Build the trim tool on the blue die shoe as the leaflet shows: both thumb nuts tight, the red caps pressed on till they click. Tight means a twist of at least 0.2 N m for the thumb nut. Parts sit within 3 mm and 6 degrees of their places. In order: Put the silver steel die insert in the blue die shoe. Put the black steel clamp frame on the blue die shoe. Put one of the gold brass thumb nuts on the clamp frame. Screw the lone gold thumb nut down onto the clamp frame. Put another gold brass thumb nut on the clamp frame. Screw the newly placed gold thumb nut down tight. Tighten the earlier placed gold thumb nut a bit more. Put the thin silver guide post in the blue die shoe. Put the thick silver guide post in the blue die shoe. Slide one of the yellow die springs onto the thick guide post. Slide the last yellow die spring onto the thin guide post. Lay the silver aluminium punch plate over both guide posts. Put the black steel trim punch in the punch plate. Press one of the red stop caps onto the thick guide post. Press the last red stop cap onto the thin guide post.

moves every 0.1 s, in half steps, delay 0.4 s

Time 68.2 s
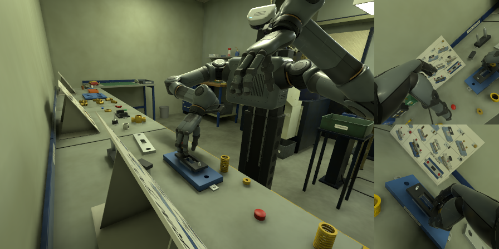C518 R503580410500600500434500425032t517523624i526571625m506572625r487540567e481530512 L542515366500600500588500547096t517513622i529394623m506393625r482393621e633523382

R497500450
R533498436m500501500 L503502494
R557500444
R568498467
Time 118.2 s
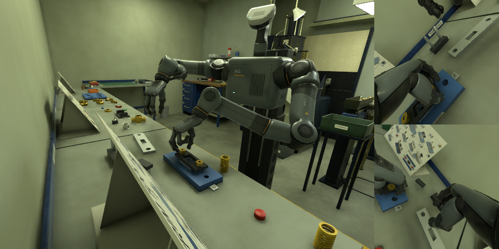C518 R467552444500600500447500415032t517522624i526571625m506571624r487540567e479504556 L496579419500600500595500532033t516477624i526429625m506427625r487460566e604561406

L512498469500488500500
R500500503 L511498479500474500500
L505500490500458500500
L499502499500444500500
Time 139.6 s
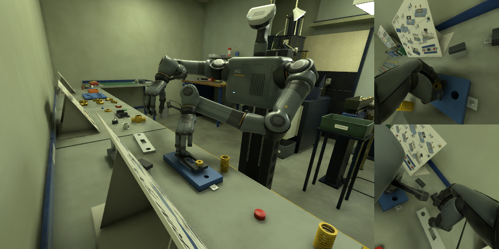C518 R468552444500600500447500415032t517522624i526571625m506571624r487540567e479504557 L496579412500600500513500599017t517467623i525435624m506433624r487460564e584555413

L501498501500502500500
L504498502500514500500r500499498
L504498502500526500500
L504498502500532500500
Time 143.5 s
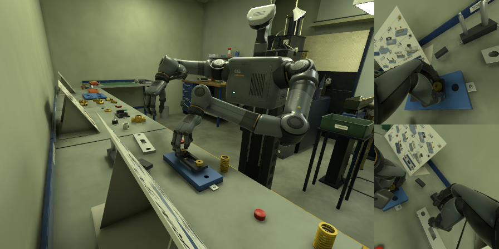C518 R468552445500600500447500415032t517522624i526571625m506571624r487540567e479504557 L496579413500600500556500583034t518476623i526425624m506426624r487458560e594555404

hold
hold
hold
hold
L501498499
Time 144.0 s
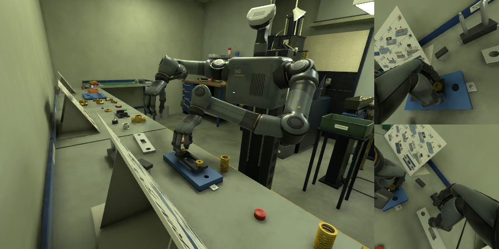C518 R468552445500600500447500415032t517522624i526571625m506571624r487540567e479504557 L497579413500600500556500583034t517478623i526428624m506427624r487459566e594555404

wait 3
R490502490500502500500 L504492499
R477506478500504500500 L510484493500502500500
R455512458500506500500 L526476481500506500500
R435516440500510500500 L545472466500508500500
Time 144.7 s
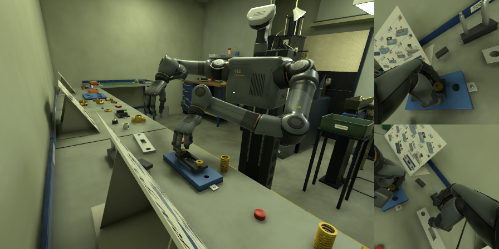C518 R468552445500600500447500415032t517522624i526571625m506571624r487540567e479504557 L497579413500600500556500583034t517478623i526428624m506427624r487460567e595555404

R419520425500512500500 L567468448500512500500
R412522418499514501500 L585468436501514499500
R416522422499512501500e496520408 L594470431501516499500e609484464
R427518434500510503500e501510417 L597472428500518500500
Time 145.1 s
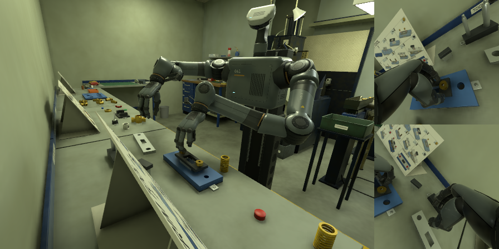C518 R460554438501600500444501417032t517522624i526571625m506571624r487540567e477507551 L501574410500600500558500581034t517478623i526428624m506427624r487460567e597554402

R448510453500508503500 L598472430500518500500
R467506471497506503500 L598472430501518499500
R483502488497504503500 L598470430500518497500
L598472430499516499500
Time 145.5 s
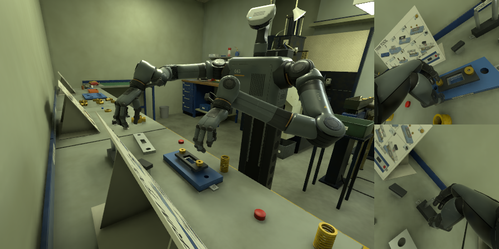C518 R442558422502600501437502423032t517522624i526571625m506571624r487540567e475513532 L519568395499600500567500574034t517478623i526428624m506427624r487460567e616553395

R500500500 L598472430500516500500
L597472428500518500500
L596472427501518499500
L594472428501516499500
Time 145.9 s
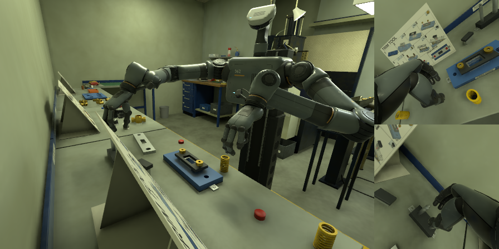C518 R436560416500600500434501425032t517522624i526571625m506571624r487540567e476514522 L541562379500600500576500564034t517478623i526428624m506427624r487460567e643546393

L584474435499514499500
L572478446499512499500
L551484461499510499500
L532490476
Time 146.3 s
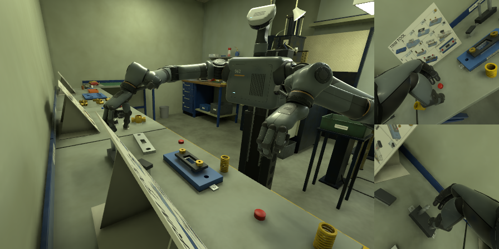C518 R436560416500600500434500425032t517522624i526571625m506571624r487540567e476514522 L562556363499600501584500554034t517478623i526428624m506427624r487460567e663539399

L514496489501502499500
L503498497
hold
L500500500
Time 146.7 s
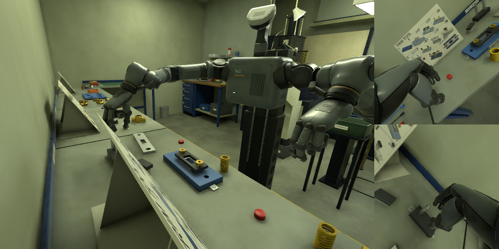C518 R436560416500600500434500425032t517522624i526571625m506571624r487540567e476514522 L576552353499600500589501546034t517478623i526428624m506427624r487460567e670538404

hold
R500502494
R500506489
R501514483
R499522479
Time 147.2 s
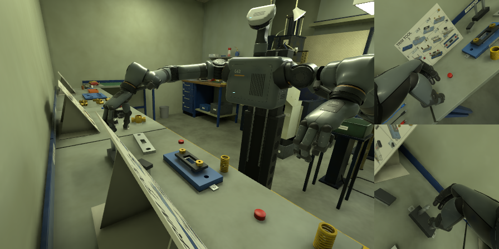C518 R436560416500600500434500425032t517522624i526571625m506571624r487540567e476514522 L577552352500600500589500546034t517478623i526428624m506427624r487460567e671538404

R501534477
R501542480
R500548489
R499550496
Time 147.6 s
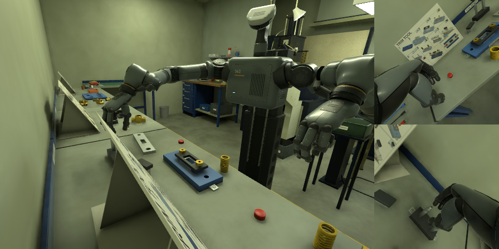C518 R436562413500600500434500425032t517522624i526571625m506571624r487540567e476515520 L577552352500600500589500546034t517478623i526428624m506427624r487460567e671538404

R500548500
R500538500t500503500i500498500m500498500
R500526500t500505499
R500516500t500502500
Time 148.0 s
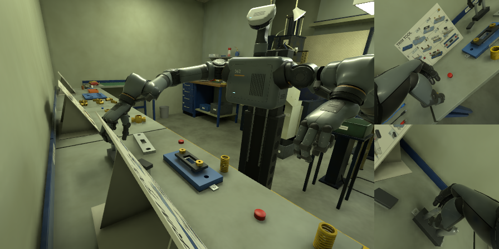C518 R436571410500600500434500425032t517522624i526571625m506571624r487540567e478519515 L577552352500600500589500546034t517478623i526428624m506427624r487460567e671538404

R500508500t500505499i500498500m500498500
Rt500499500i500499500m500499500
Rm500500501
Rt500500501i500498500m500498500
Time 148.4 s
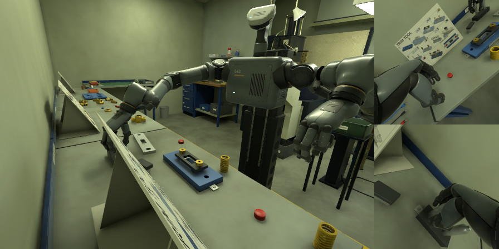C518 R436579410500600500434500425027t517525623i526569625m506569624r487540567e479523514 L577552352500600500589500546034t517478623i526428624m506427624r487460567e671538404

Rt500503500i500496500m500495500
Rt500504500i500496500m500494500
Rt500505500i500495500m500495500
Rt500504500i500495500m500495500
Rt500504500i500495500m500494500
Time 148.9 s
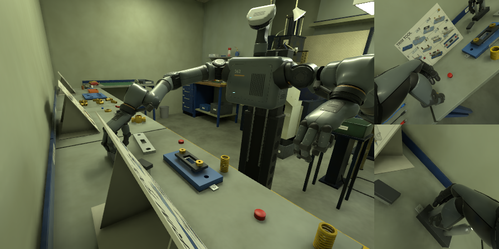C518 R436580410500600500434500425024t517526624i525567625m506567625r487540567e479524514 L577552352500600500589500546034t517478623i526428624m506427624r487460567e671538404

Rt500504500i500495500
Rt500504500m500499500
Rt500503499i500498499m500498498
Rt501510497i500496498m500494497r500500498
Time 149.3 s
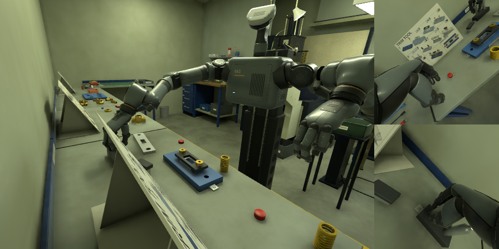C518 R436580410500600500434500425014t517531624i525562625m506561625r487540567e479524514 L577552352500600500589500546034t517478623i526428624m506427624r487460567e671538404

Rt501512496i500494498m500493497r500500497
hold
Rt501512496i499493498m500494498r500500497
Rr500500497
Rr500500497
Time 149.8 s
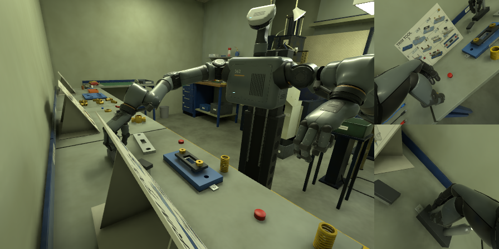C518 R436580410500600500434500425008t517533624i525559624m506558624r487540566e479524514 L577552352500600500589500546034t517478623i526428624m506427624r487460567e671538404

hold
Rr500500497
R501498501
R501490501
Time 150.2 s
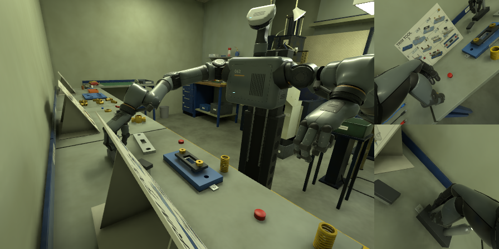C518 R436580410500600500434500425007t517534623i525558625m506557625r487540562e479524514 L577552352500600500589500546034t517478623i526428624m506427624r487460567e671538404

R503480500r500501498
R506464497t501512496m500493497e494476500
R513454496500498500500t501511496m500494497r500501499e494474503
R534448490500496500500t501513496m500493497r500502499
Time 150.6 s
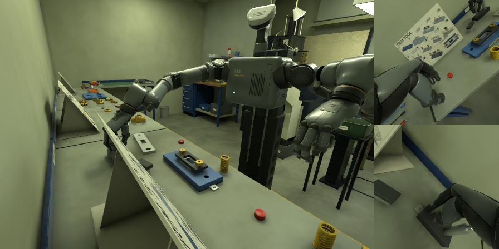C518 R436579410500600500434500425007t517534623i525559625m506557625r487540559e479524514 L577552352500600500589500546034t517478623i526428624m506427624r487460567e671538404

R556454483501496499500t501515495i499492497m500492496
R576466473500494500500t501517494i499491496
R592480466500490500500
R603492464500490500500i499491497
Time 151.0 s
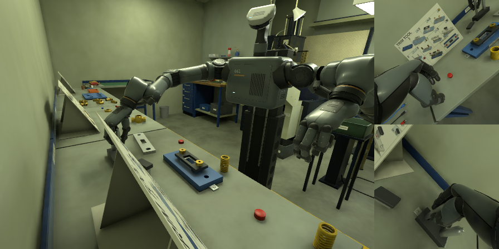C518 R438572409500600500434500425007t517534623i525558625m506557625r487541557e478520515 L577552352500600500589500546034t517478623i526428624m506427624r487460567e671537404

R604496462500490500500e508500473
R606502461501490499500e512504464
R602502459501490499500e515504461
R602504457500490500500e520506454
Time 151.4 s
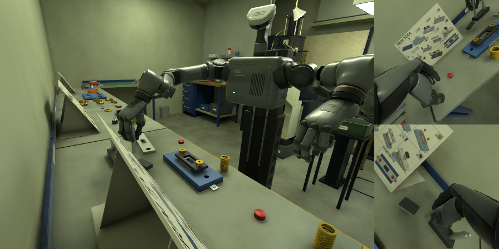C518 R455566403500600500439500421006t517535623i525558624m506557624r486543556e478519514 L577552352500600500589500546034t517478623i526428624m506427624r487460567e671538404

R599500454500492500500e524506450
R599494451499492499500e529504443
R598492452499490499500e530498444
R597496463500490500500
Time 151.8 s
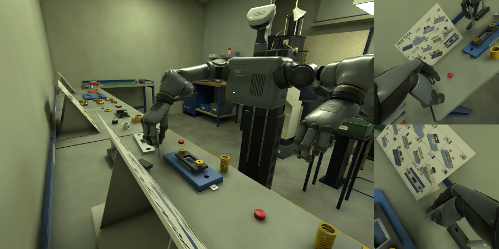C518 R478566394500600500445500417006t517535623i524558624m506557624r486543556e481520506 L577552352500600500589500546034t517478623i526428624m506427624r487460567e671538404

R596500476500492500500
R585510489500492500500
R567518498500494500500
R542524501499496499500
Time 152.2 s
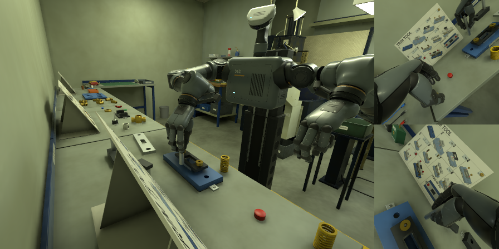C518 R499566383500600500450500413006t517535623i524558624m506557624r486543556e487520494 L577552352500600500589500546034t517478623i526428624m506427624r487460567e671538404

R523524501
R508520500
R501514501
hold
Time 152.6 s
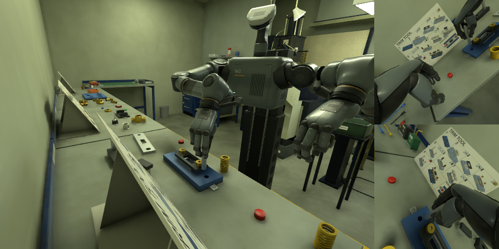C518 R516569381500600500455500411006t517535623i524558624m506557624r486543556e492522488 L577552352500600500589500546034t517478623i526428624m506427624r487460567e671538404

hold
hold
hold
hold
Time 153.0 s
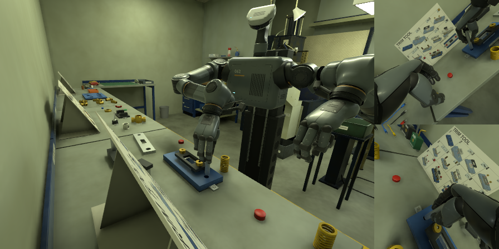C518 R518573381501600500455500411006t517535623i524558624m506557624r486543556e493525487 L577552352500600500589500546034t517478623i526428624m506427624r487460567e671538404

R500500500t502516494
R500502500
R499504499
R499506499
R500508500
R500510500
R500508500
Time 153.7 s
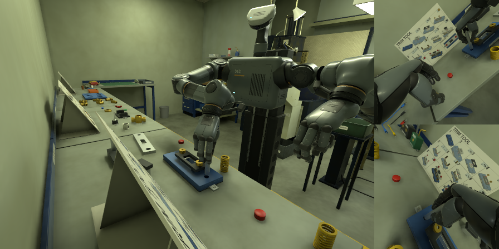C518 R518573381501600500455500411006t517535623i525558625m506557624r486543556e493525488 L577552352500600500589500546034t517478623i526428624m506427624r487460567e671538404

R500504500
hold
hold
R501504501
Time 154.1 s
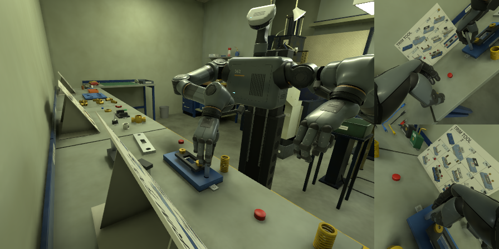C518 R518575381501600500455500411006t517535623i525558625m506557624r486543556e494526487 L577552352500600500589500546034t517478623i526428624m506427624r487460567e671538404

R501506501e500496497
R500512500
R500514500
R501512501
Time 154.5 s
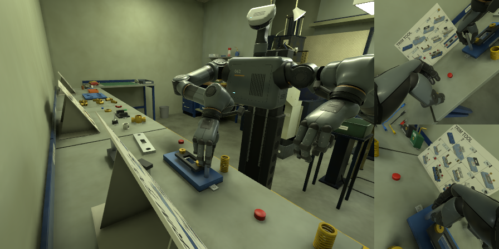C518 R518576380501600500455500411006t517535623i525558625m506557624r486543556e494526487 L577552352500600500589500546034t517478623i526428624m506427624r487460567e671538404

R501508501t502512496i499493497m500494497
Rt501504499i500497499m500498499
Rt500499500i500501500m500501500
R500498500i500501500
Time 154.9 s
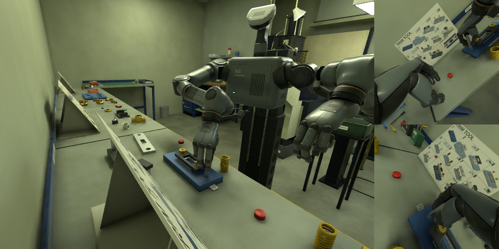C518 R518579380501600500455500411006t517535623i525558625m506557624r486543556e494527487 L577552352500600500589500546034t517478623i526428624m506427624r487460567e671538404

Rt500499500i500502500m500502500
Rt500498500i500502500m500502500
Rt500494500i501507500m500508500r500499502
Rt500492500i501507500m500510500r500499505
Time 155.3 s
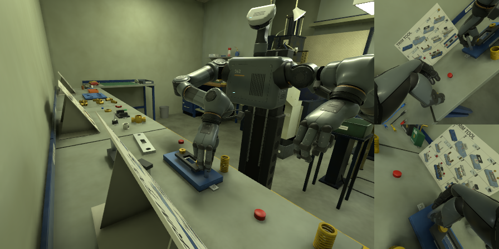C518 R518580381501600500455500411009t517533623i525559625m506558625r486543556e494527487 L577552352500600500589500546034t517478623i526428624m506427624r487460567e671538404

Rt500495500m500507500r500499505
Rr500499505
Rr500499505
Rr500499504
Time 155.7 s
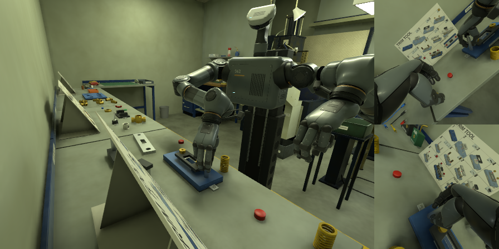C518 R518579380501600500455500411015t517530623i525562625m506561625r486543557e494527487 L577552352500600500589500546034t517478623i526428624m506427624r487460567e671538404

Rr500499503
hold
Rr500500501
hold
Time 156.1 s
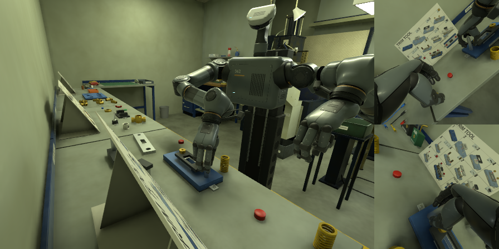C518 R518579380501600500455500411026t517525623i525568625m506568625r487541564e494527487 L577552352500600500589500546034t517478623i526428624m506427624r487460567e671538404

hold
R500490500
R500478500
R500462500
R497448503501500501500
R488440508
R475440515500502500500t500497501i500504500m500503500e480468514
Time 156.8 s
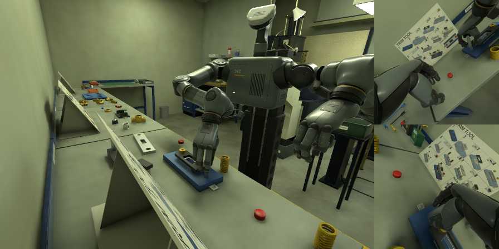C518 R518579380501600500455500411026t517525623i525568625m506568625r487540567e494527487 L577552352500600500589500546034t517478623i526428624m506427624r487460567e671538404

R450452528500504500500t500495501i500505500m500505500
R429466539500506500500t500496500
R411484548500508500500
R399490553500508500500
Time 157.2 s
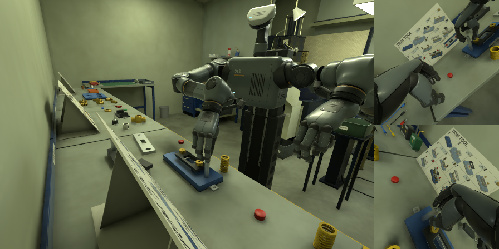C518 R517568381500600500455500411026t517525623i525568625m506568625r487540567e492523488 L577552352500600500589500546034t517478623i526428624m506427624r487460567e671538404

R395496558501508499500e465490568
R393496559500508500500e469488570
R393494559500508500500e475490567
R393494559500508500500e480488563
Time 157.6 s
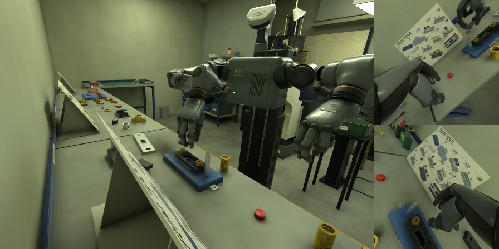C518 R502561389500600500451500413035t517521624i526573625m506573625r487540567e485519497 L577552352500600500589500546034t517478623i526428624m506427624r487460567e671538404

R394496556500510500500
R394496556501510501500
R395496558501508501500
R395496558500508500500
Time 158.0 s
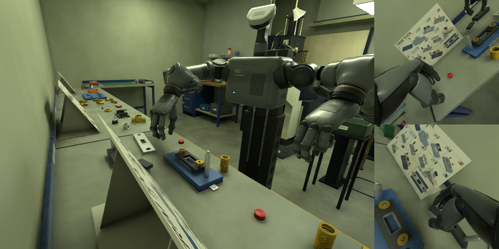C518 R479560402500600500446500416036t517521623i526573625m506573625r487540567e478518513 L577552352500600500589500546034t517478623i526428624m506427624r487460567e671537404

R395498558500510500500e496486539
R396500556500510500500
R408502551500508500500
R425504543500506500500
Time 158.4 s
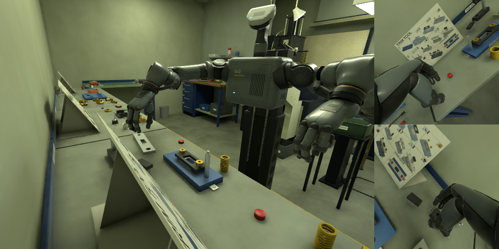C518 R456559414500600500441500419036t517521623i526573625m506573625r487540567e476516525 L577552352500600500589500546034t517478623i526428624m506427624r487460567e671538404

R447502531
R467502517501502501500
R484500507
hold
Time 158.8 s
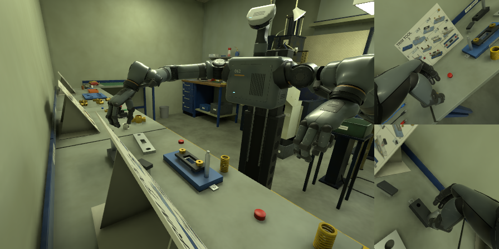C518 R434559426501600500436500424036t517521623i526573625m506573625r487540567e475514532 L577552352500600500589500546034t517478623i526428624m506427624r487460567e671537404

hold
hold
hold
R502502496
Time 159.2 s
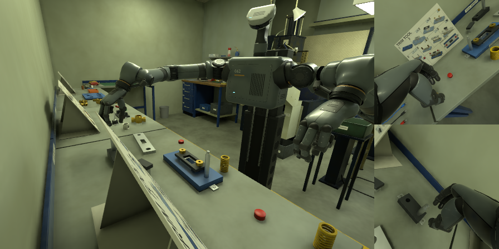C518 R426559431500600500434500425036t517521623i526573625m506573625r487540567e475513534 L577552352500600500589500546034t517478623i526428624m506427624r487460567e671538404

R500506489
R499514482
R499524476
R499534476500502500500
R502542479
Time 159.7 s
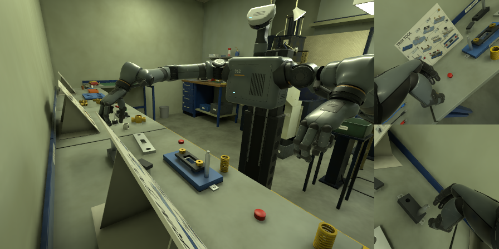C518 R426560431500600500434500425036t517521623i526573625m506573625r487540567e475514533 L577552352500600500589500546034t517478623i526428624m506427624r487460567e671537404

R502550487
R500552494e504516496
R500548500
R500538500t500502500i500498500m500497500
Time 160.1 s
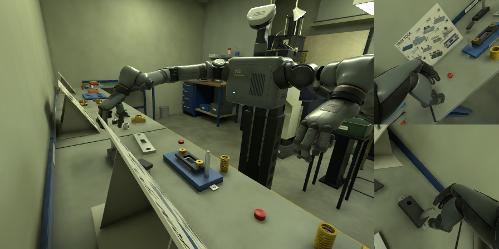C518 R426564426500600501434501425036t517521623i526573625m506573625r487540567e476516528 L577552352500600500589500546034t517478623i526428624m506427624r487460567e671537404

R500528500t500505499m500497499
R500516500t500502500m500498500
R500506500t500505499i500497499m500497499
R500502500t500499501i500499500m500500501
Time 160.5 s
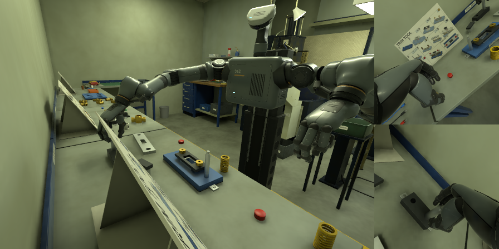C518 R426575424500600501434500425036t517521623i526573625m506573625r487540567e476520526 L577552352500600500589500546034t517478623i526428624m506427624r487460567e671538404

hold
Rt500500501i500499501m500498501
Rt500507500i499493500m500494500
Rt500506500i499495500m500494499
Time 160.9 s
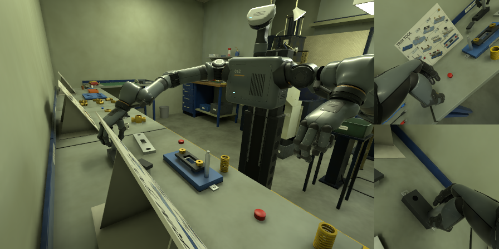C518 R426579424500600500434500425029t517524623i526570624m506570624r487540567e477522525 L577552352500600500589500546034t517478623i526428624m506427624r487460567e671538404

Rt500505500i499494500m500494500
Rt500504500i500495500m500495500
Rt500501500i500499500m500499500
Rt500505498i500498499m500498498r500500499
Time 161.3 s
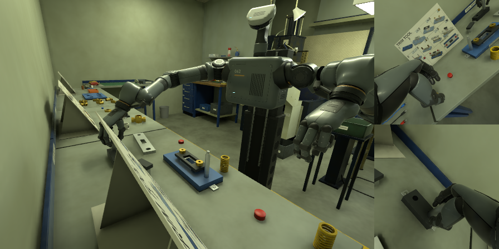C518 R426579424500600500434500425022t517527624i525566625m506566625r487540567e477522525 L577552352500600500589500546034t517478623i526428624m506427624r487460567e671538404

Rt501511496i500496498m500496497r500500497
Rt501515495i499493497m500493496
Rm500493497r500500497
Rt501514496i499493498m500492497r500500497
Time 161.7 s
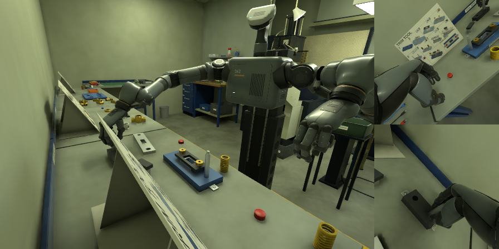C518 R426579424500600500434500425016t517530624i525562625m506563625r487540567e477522525 L577552352500600500589500546034t517478623i526428624m506427624r487460567e671538404

Rr500500497
Rr500500497
Ri499492498r500500497
Rt502515495
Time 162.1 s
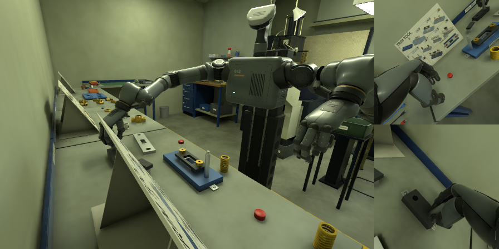C518 R426580424500600500434500425012t517533623i525561624m506562624r487540563e477522525 L577552352500600500589500546034t517478623i526428624m506427624r487460567e671538404

Rr500501498
R500496500m500492497r500501498
hold
hold
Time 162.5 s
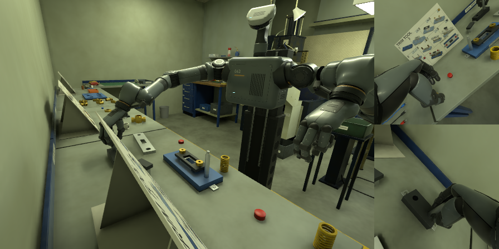C518 R426580424500600500434500425012t517533623i525561624m506562624r487540559e477522525 L577552352500600500589500546034t517478623i526428624m506427624r487460567e671538404

R501488501r500502499
R503476500
R508462500
R518454499500502500500
R541456497500504500500
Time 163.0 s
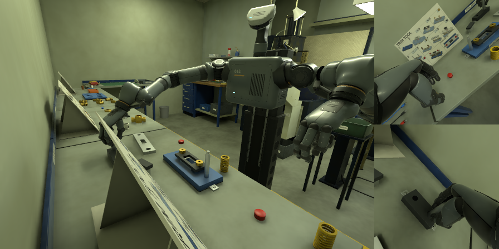C518 R426579424500600500434500425012t517533623i525561624m506562624r487541557e477522525 L577552352500600500589500546034t517478623i526428624m506427624r487460567e671538404

R567464498500506500500
R589480496500510500500
R606494493500512500500e500500511
R615502494501514499500
